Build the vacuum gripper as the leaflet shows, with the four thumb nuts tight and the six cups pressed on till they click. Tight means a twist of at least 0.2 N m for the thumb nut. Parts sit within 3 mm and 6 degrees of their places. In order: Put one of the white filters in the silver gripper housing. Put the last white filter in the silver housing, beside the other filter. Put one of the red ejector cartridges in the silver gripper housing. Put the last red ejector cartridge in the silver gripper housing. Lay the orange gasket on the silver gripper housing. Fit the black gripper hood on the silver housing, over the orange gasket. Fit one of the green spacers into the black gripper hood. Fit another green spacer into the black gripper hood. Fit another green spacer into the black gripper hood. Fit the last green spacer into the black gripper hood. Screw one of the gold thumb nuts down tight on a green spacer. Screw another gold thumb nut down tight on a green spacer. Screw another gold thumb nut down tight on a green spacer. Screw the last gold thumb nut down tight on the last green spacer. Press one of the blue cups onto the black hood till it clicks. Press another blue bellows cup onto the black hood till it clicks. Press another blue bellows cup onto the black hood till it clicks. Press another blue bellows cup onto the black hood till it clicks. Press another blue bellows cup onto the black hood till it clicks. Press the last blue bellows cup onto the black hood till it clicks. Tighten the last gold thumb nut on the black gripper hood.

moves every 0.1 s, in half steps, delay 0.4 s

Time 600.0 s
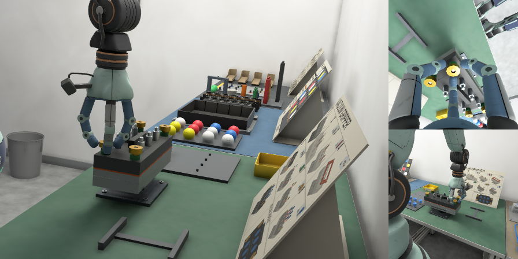C514 R462566475500600500465500594032t500476646i521512647m479512647e413436498

Rt500504498i493495497m506497497
R500500500500508500500t500509495i485491493m514492493
R500500500500550500500t500514492i479487488m520489488
R500500500500594500500m520489488
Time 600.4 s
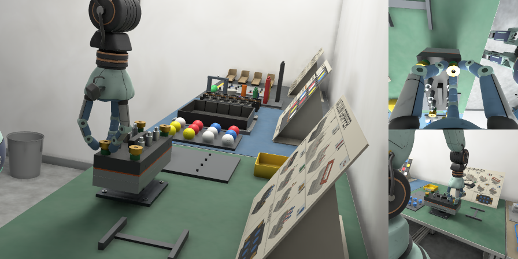C514 R462566475500600500422500563023t500480647i517511648m483509647e413436498

R500498500500612500500t500514493i480488488
R500498500500616500500
R500498500500616500500m518488489
R500498500499618502500
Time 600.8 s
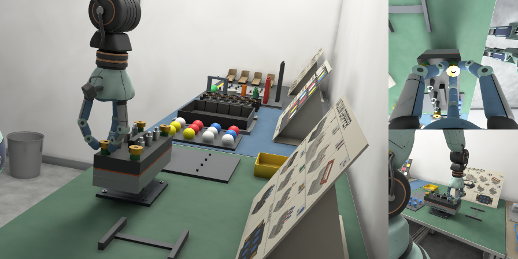C514 R462566475500600500434500575020t500482646i516510647m484509646e413436498

R500498500499620502500
R500498500500618500500
R500498500498618499500
R500498500499618502500
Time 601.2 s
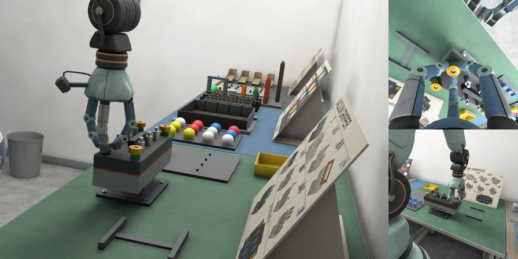C514 R463566475500600500514500599020t500482646i516509647m485509646e413436498

R499498502499618502500
R499498502500618500500
R499498502500618500500
R499498502500618500500
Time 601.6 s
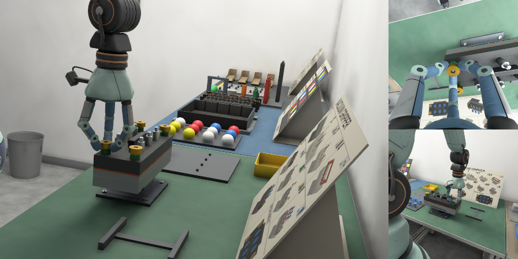C514 R463566475500600500586500550020t500482646i515509646m485508646e413436498

R499498502500616500500
R499498502499618502500
R500498503499618502500
R500498503500620500500
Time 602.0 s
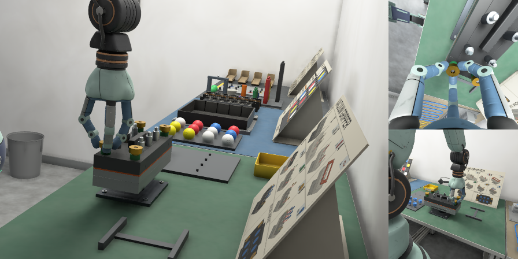C514 R462566475500600500593500463020t500482646i515510646m484508646e413436498

R502498501498618499500
R502498501500618500500
R502498501500616500500t500515493i482488489
R502500501499618502500
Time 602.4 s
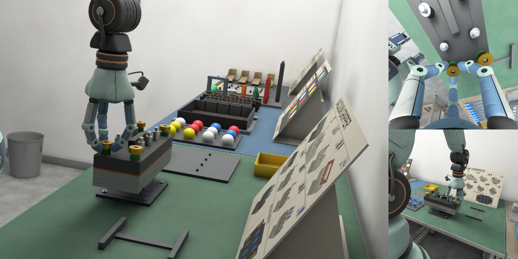C514 R462566475499600500540500408020t500482646i515510646m484509646e413436498

R502498501499618502500
R502498501498618499500t500511495i486491492m514491492
R502500501498618499500t500504499i495497498m505497498
R502498501500610500500t500499500i501500500m499500500
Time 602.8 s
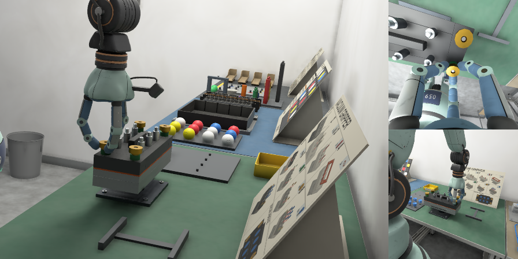C514 R462566475500600500444500417020t500482646i515510646m484509646e413436497

R503498500500568500500t500497500i502502500m497501500
R501500498500524500500t500495500i503503500m495501500
R500500500500504500500t500494500i504504500m495502500
Rt500496500i504502500
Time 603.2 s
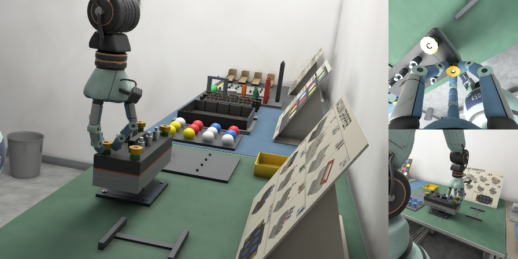C514 R462566475500600500400500492021t500482646i516510647m484509646e413436498

hold
R500500500500492500500m500501500
R500500500500458500500i500499500
R500500500500420500500
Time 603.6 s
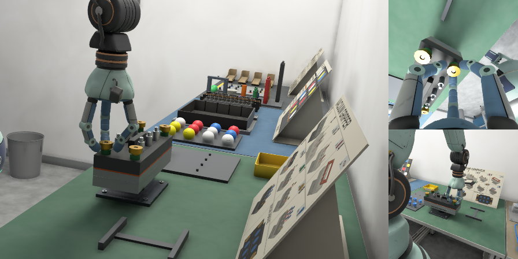C514 R463566475500600500403500523028t500478647i519512647m481511647e413436498

R500500500500402500500
R500500500500400500500
R500500500500400500500
R500500500500400500500
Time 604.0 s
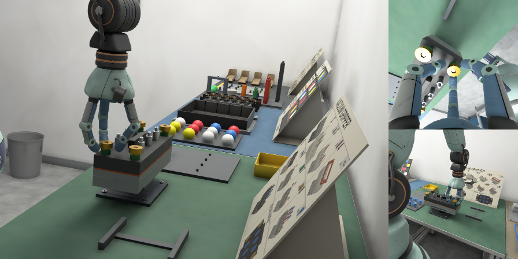C514 R463566475500600500400500509034t500475646i522513647m478513647e413436498

R500500500503398500500
R500500500503398500500t500505500i495497500m505497500
R500500500500400500500
R500500500500408500500t500505500i495497499
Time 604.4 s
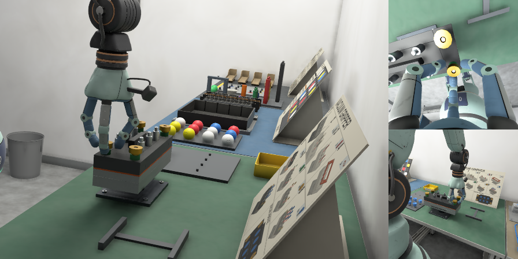C514 R463566475500600500416500446034t500475646i522512647m478513647e413436498

R500500500500442500500t500505500i494497499
Rt500505500i499499499m501500499
Rt500501500i499499499m502499499
R500500500500500500500t500508496i488492494m513492494
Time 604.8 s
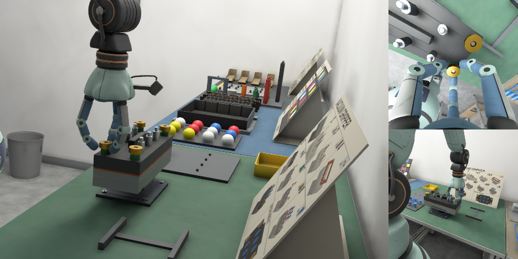C514 R462566475500600500487500401027t500478646i519510647m481511647e413436498

Rt500516491i478486486m523487486
R500500500500502500500i479487487m522488487
R500500500500514500500
R500500500500528500500i480488488
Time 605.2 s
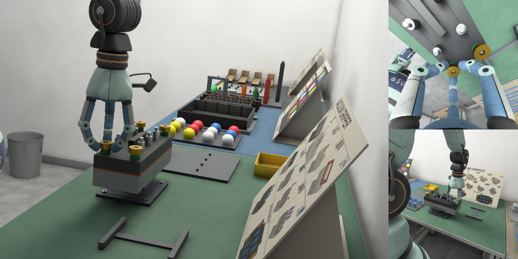C514 R462566475500600500513500401022t500482647i516510647m483510647e413436498

R500498500500536500500m520487488
R500498500500536500500
R500500500500536500500
R502500501500536500500t500516492i477489487m519485488
R502498501500536500500t500518490i474488484m521483485
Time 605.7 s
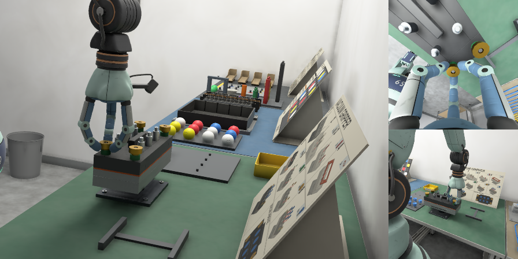C514 R462566475500600500502500400020t500483646i516509646m485511646e413436498

R502498501500534500500t500520489i472487482m523481483
R502500501500534500500t500521487i471486480m524480481
R502500501500536500500t500521488
R500498500500536500500i470487480m523479482
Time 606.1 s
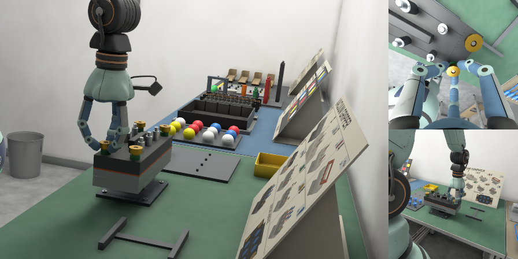C514 R462566475500600500475500403020t500483646i516508646m486511646e413436497

R501498498500536500500
R503498500500536500500i469488480m521477482
R503498500498534499500
R503498500498526499500
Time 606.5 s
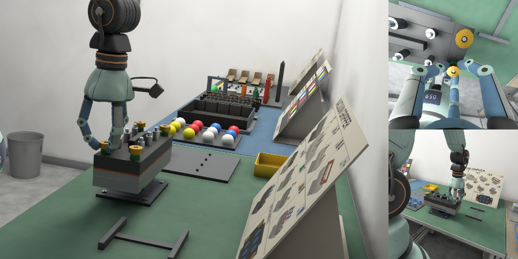C514 R462566475500600500450500413019t500483645i517508646m487512646e413436497

R503498500500518500500i468490480m520476482
R501498498500514500500
R501498498500514500500t501521488m519474482
R501498498500512500500
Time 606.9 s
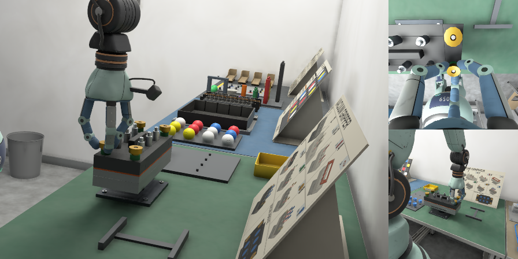C514 R462566475500600500430500429019t500483646i517507646m488512646e413436498

R501498498500512500500
R503498500500514500500t501521488i467492480m518473482
R503498500500514500500
R501498498500514500500t501521488m518471481
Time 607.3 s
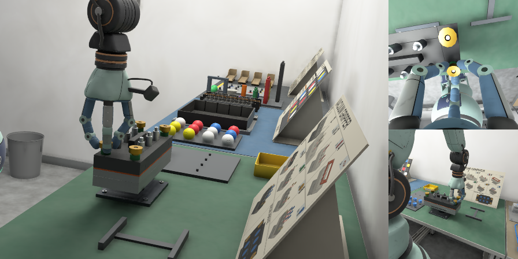C514 R462566475500600500422500437019t500483646i517507646m488513646e413436498

R501498498500514500500
R501498498500514500500t501521488i466493480m517471482
R500500500500498500500
Rt501522488i466494479m517471481
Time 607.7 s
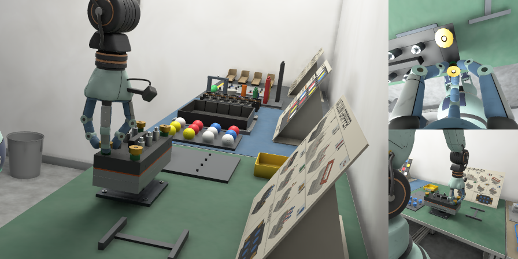C514 R462566475500600500417500444019t500483646i517507646m488512646e413436498

Rt501522488
Rt501522488m520477482
Rt501520488i468491480m523492487
R490500499502504501500t501517489i470486479m520507492
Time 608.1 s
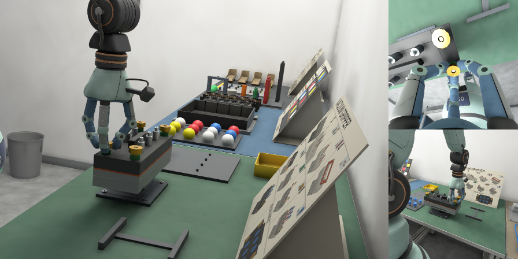C514 R462566475500600500415500448019t500483646i517507646m486511646e413436498

R486498501502510501500t500517490i473486481
R483496501500516503500i473486481m521507492
R483498501500520503500
R483498501500520503500i475482481
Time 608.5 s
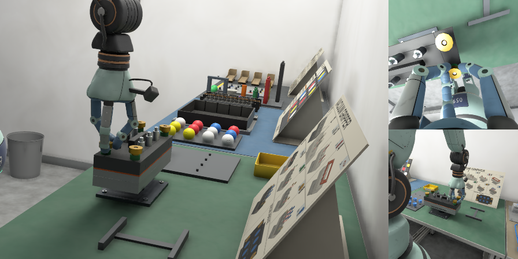C514 R464566475501600500415501447016t500487644i512512645m489487637e413436498

R483498501500520503500m520507492
R483498501502520501500
R485498502502520501500
R485498502500518503500
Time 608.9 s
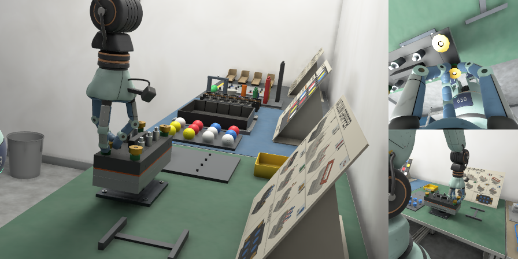C514 R464566475501600500410500456015t500486644i513510646m489488638e413436498

R485500502500510503500
hold
hold
R497498500500500500500
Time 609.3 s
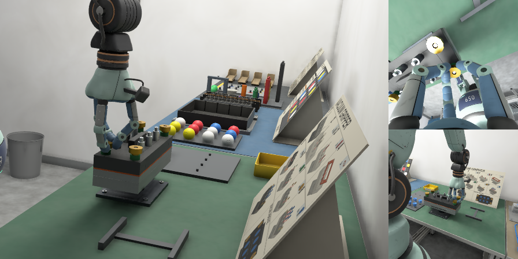C514 R463566475501600500404501471014t500486644i515506646m491488637e413436497

hold
hold
hold
R500500500500500500500
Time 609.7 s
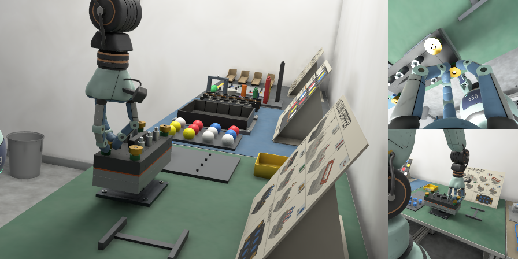C514 R463566475500600500403501475014t500486644i516505646m491488637e413436497

Rt500515491m519504491
hold
Rt500512492i474484480m519503490
R500500500t500511492m518504490
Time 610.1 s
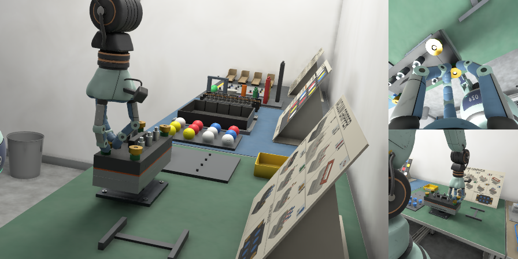C514 R464566475501600500403501475012t500488644i515507646m491490638e413436497

Rt500512492i474484481
Rt500513492
Ri475484482
Rt500510494i478486485m516502492
Rt500502498i490494495m504502497
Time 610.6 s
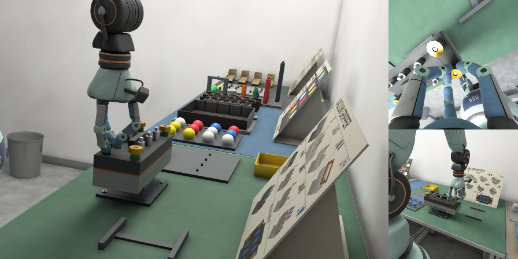C514 R464566474501600500403501475010t500490642i513508645m490491638e413436497

Rt500497500i501500500m496503500
Rt500494501i502501500m494504501
Ri503501500m494505502
Rt500497500m496503501
Rt500496500i504502499m496504502
Rt500493502i505503500m492509507
Rt500492503m491516509
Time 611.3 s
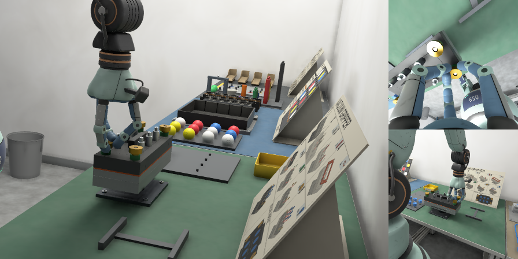C514 R464566474501600500403501475014t500487642i515509646m487492636e413436497

Rt500493503i503502501m490519510
R498500499m496518506
R492490501500500503500t500497501m501507501
R483478504i501501500m503500499
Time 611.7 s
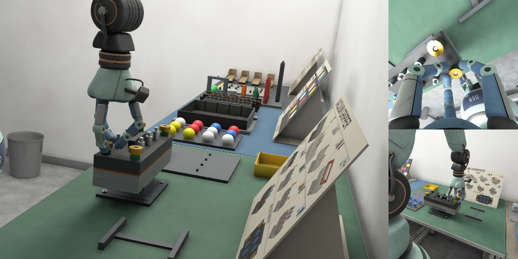C514 R464566475501600500403501475026t500480644i520511646m479497640e413436497

R487462512500496500500m503497498
R499452523500490500500m502498499
R513460552499478502500
R527476585500466500500
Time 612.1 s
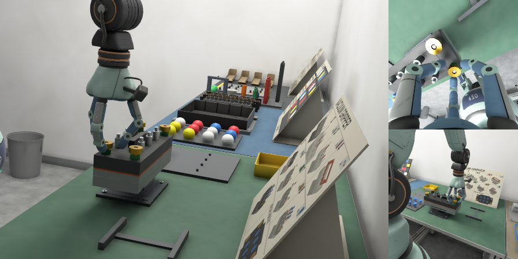C514 R463564475500600501403500475037t500474646i522512646m475516647e413436497

R532490603502458501500
R531500607502454501500
R533508608502454501500
R533512608503454500500
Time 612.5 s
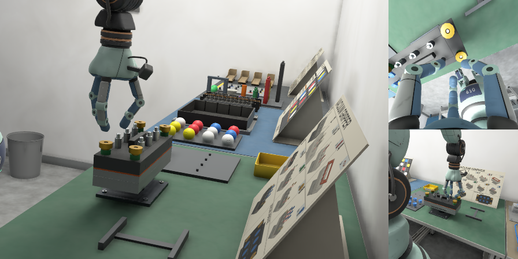C514 R464556483500600500407500464036t500474646i522513646m477513646e406432502

R533516608503456500500
R533518608503456500500
R531522610503454500500
R531526607503454500500
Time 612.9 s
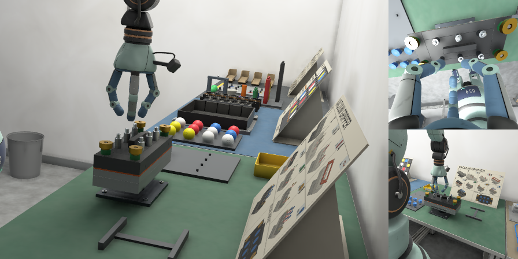C514 R471556507499600499424499434036t500474646i522513646m477513646e408433508

R531530604501456498500
R531532604501456498500
R529538603503456500500
R529542600503458500500
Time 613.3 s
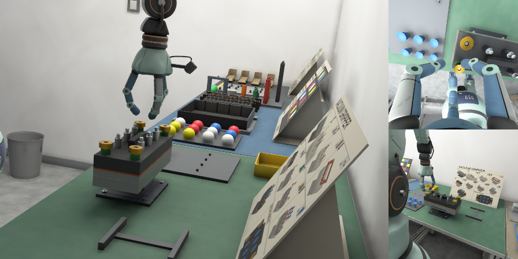C514 R478560531499600499451499413036t500474646i522513646m477513646e416437515

R527544585503466500500
R520546568503472500500
R513546546501480498500
R509542526501488498500
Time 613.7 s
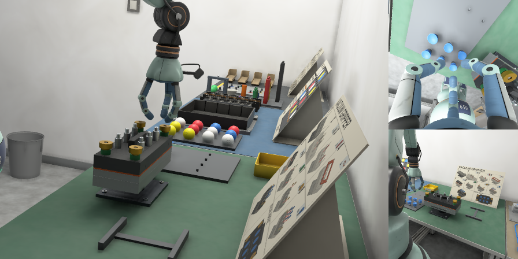C514 R485567553499600499482499402036t500474646i522513646m477513646e426444526

R504534511
R500526503
R500518500
R500510500
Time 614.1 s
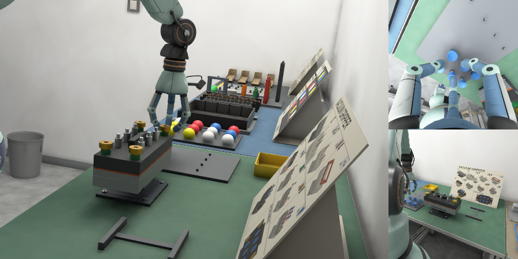C514 R489577567499600499501499400036t500474646i522513646m477513646e434454535

hold
hold
R503504500
R507510501501500498500t500504500i496498500m503498500
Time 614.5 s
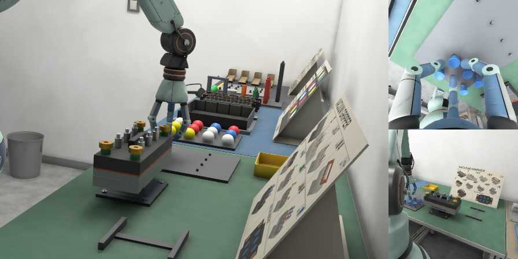C514 R489582567499600500502500400036t500474646i522513646m477513646e436457537

R506526500
R501536498t500505500i496498500m503498500
R500530500t500504500i496498500m504498500
R500518500t500504500i496498500
